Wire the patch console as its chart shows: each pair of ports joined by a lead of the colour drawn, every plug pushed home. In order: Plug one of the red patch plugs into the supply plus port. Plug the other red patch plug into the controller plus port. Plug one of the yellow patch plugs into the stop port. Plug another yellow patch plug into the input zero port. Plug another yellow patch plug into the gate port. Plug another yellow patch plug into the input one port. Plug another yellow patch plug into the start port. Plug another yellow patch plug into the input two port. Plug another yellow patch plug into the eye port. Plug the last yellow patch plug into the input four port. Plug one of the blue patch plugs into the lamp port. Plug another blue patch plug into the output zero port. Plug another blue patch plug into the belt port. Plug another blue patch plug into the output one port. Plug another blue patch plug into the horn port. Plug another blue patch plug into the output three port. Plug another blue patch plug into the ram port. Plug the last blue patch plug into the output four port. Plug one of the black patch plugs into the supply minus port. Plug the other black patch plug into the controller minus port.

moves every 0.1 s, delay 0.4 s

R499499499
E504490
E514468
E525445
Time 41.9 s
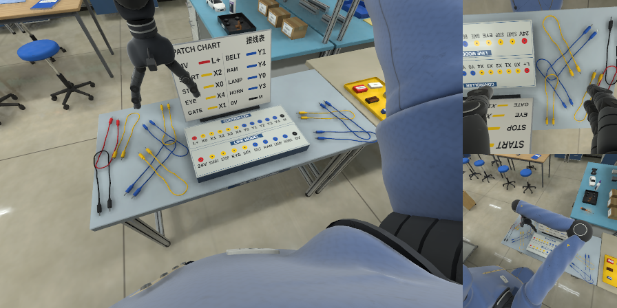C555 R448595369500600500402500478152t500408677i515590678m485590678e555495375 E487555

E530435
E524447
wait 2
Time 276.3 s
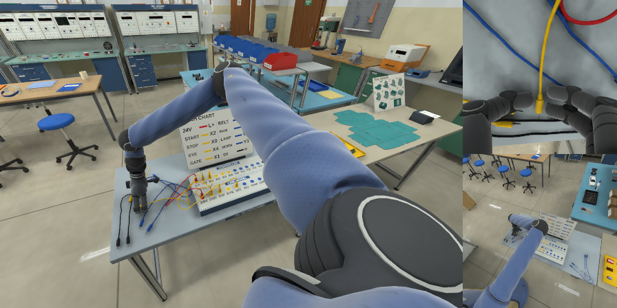C539 R393689386487598485535490407015t500481659i515518660m485518660e499549404 E456538

Rt500501500i500495500m500499500
Rt500499500i500495500
Ri500494499m500500499
Ri500494499
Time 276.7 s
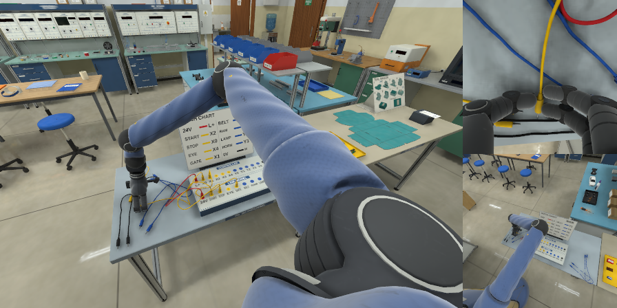C539 R393689386487598485535490407006t500484659i515513660m485513660e499549404 E456538

Ri500494500
Rt500504498i500498499m500497499
Rt500505497
Ri500499498
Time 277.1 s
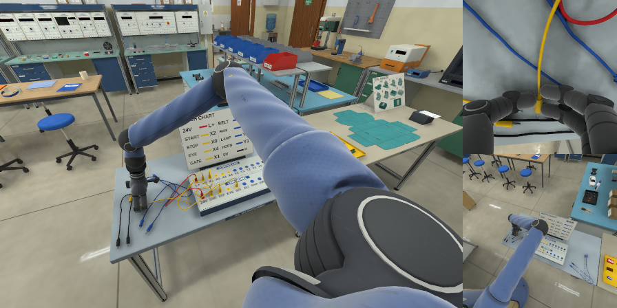C539 R393689386487598485535490407005t500484659i515509661m485512661e499549404 E456538

Rt500505498
R501499498m500497498
hold
Rt500505498i500496498m500496498
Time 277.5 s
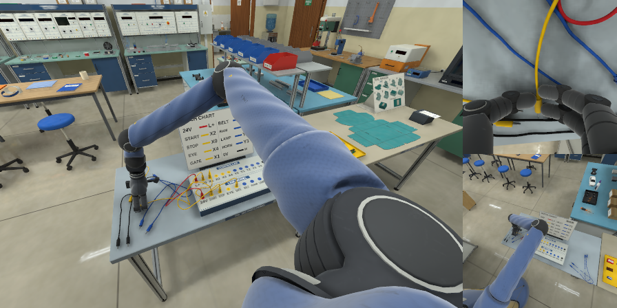C539 R393689386487598485535490407004t500483659i515507660m485512660e499549404 E456538

hold
Rt500506497m500495498
hold
Rt500507496i500495497m500494497
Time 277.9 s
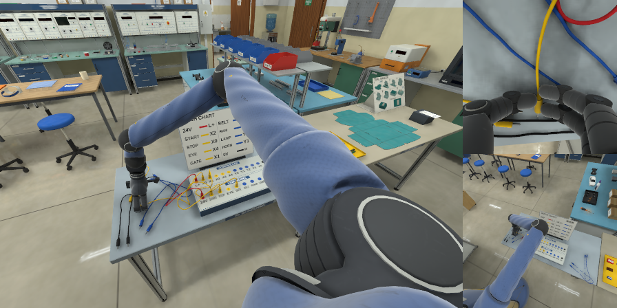C539 R394689386487598485535490407003t500484659i515508660m485512660e499549404 E456538

hold
Rt500508496i500494497m500493497
hold
Rt500509495i500493496m500492496
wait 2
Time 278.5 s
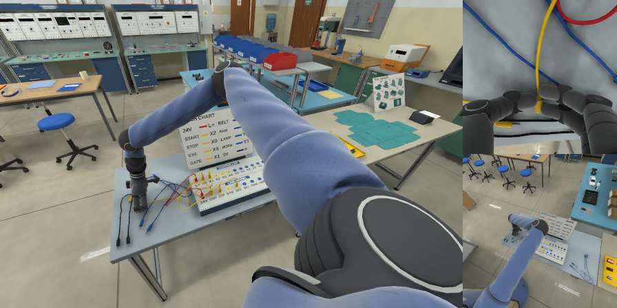C539 R394689386487598485535490407003t500485659i515507660m485512660e499549404 E456538

Rt500510494i500492495m500491495
hold
Rt500511494i500491495m500490495
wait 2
R500497499
R500493499e498497499
R500485499e501492500
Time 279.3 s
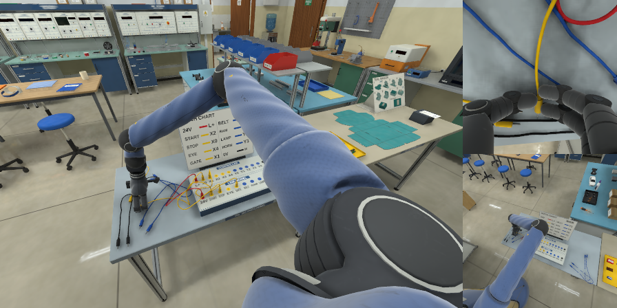C539 R394689386487598485535490407002t500485659i515507660m485512660e499549404 E456538

R500477499500502500500e503489500
R501469500500507500500e511486502
R503466500500513500500e516488503
R504465502500520500500t500512493i500491495e517490503
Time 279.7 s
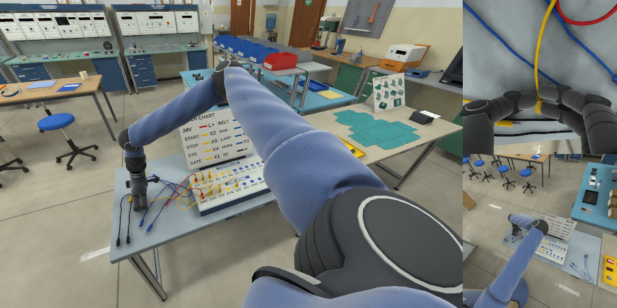C539 R394688386487598485535490407002t500485659i515506660m485512661e499548404 E456538

R506469502499526499500t500514492i500490494m500488494e520493504
R506471502499529500500t500515491i500489493m500487493e519494503
R508472503500531499500t500516490i500488492m500486492e519494503
R507472502500531499500e514496502
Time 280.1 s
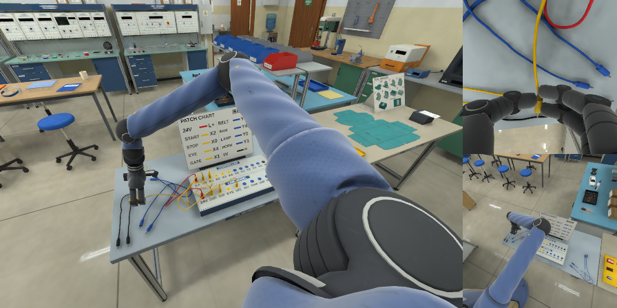C539 R394676386485598486525490404002t500485659i515506660m485512661e504542405 E456538

R506472502500532499500i500488493e511493501
R506472501500532500500
R507472501500531500500
R507472502500531499500
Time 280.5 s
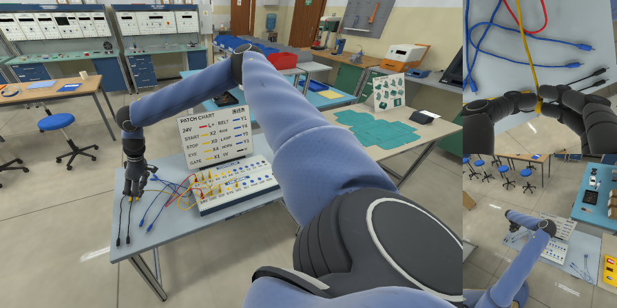C539 R397664388481598493482490402001t500485659i515506660m485512661e513538406 E456538

R506473501500531499500e500488498
R505472502500532499500
R506472502500532499500
R507472503500532499500e493478494
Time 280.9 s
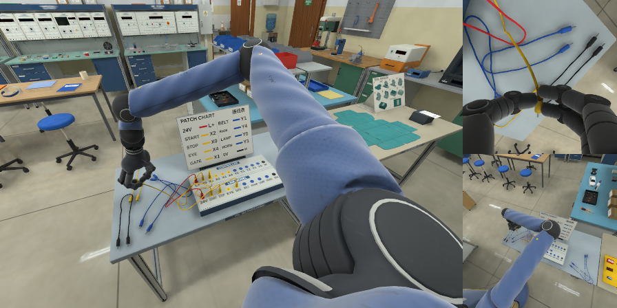C539 R400652390480598502438489422001t500485659i515506660m485512661e519534407 E456538

R509473505499531499500e494473493
R514476507496529498500e504489498
R520482509492528498500
R527488513487527499500
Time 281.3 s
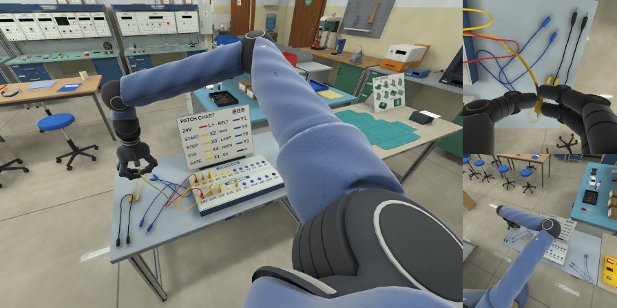C539 R403640391484598511409489460001t500485659i515506660m485512661e518529406 E456538

R531491516484525501500
R535493517483524503500
R537494517482524505500e560520504
R537495517482524508500
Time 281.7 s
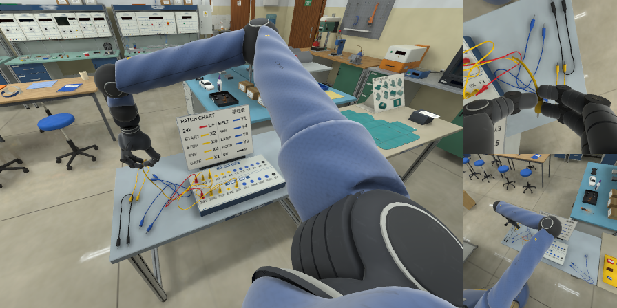C539 R408631394490599512401490499001t500485659i515506660m485512661e521523405 E456538

R536496517483524509500
R536497517485522510500
R535497515486520512500
R535500514486517514500e573528482
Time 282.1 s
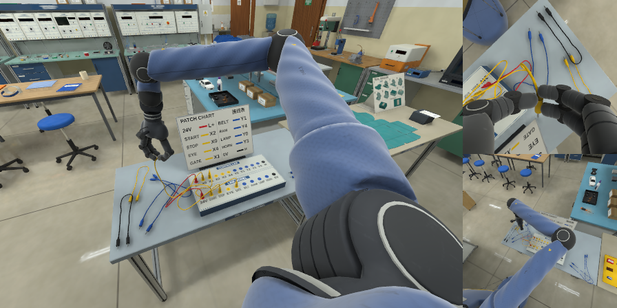C539 R422628401488599492408492539001t500485659i515506660m485512661e543529407 E456538

R536505515485513516500
R537511516484508519500
R540520517482504522500
R542524517482501524500
